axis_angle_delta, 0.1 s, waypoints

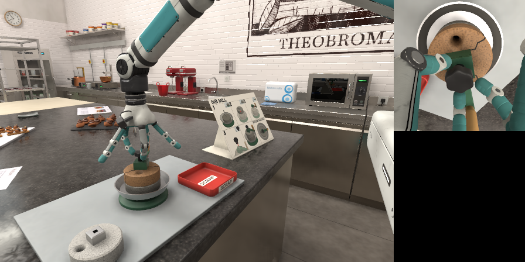R 718 -2 163, 0 -2 -100, 86 -52 1, 44, tips 0 -30 147, 111 -36 131, 18 24 147, -17 24 147, -109 -35 133. Camera 229 457 411, 51 -82 -27, -85 -53 -1

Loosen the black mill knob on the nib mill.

position: 0.0 0.0 0.0; rotation: 0.00 0.01 -1.00 14.7; gripper: 4.5; thumb: 0.0 0.0 0.0; index: 0.2 -0.1 -0.2; middle: 0.0 0.0 0.0; ring: 0.0 0.0 0.0; little: -0.5 -0.2 -0.5
